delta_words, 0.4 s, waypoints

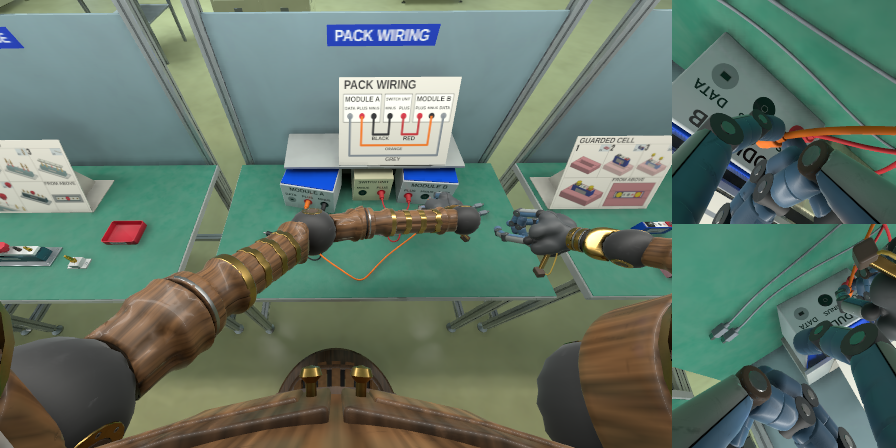R 540 672 438, -30 69 65, -29 -72 63, 0, tips 0 35 114, 25 0 179, 0 -8 139, -25 0 179. L 362 767 583, 6 72 69, -7 69 -72, 0, tips 0 -34 114, 12 0 178, 0 8 139, -12 0 178. Base. Head 0 56. Camera 878, 0 83 56, 100 0 0

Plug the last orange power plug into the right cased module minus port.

R right 0t500499506i500500500m500492488r500500500 L right 4 down 38 away 17 tipnear 2 ccw 2t500500507i488500493m500507488r513500492 B500500500
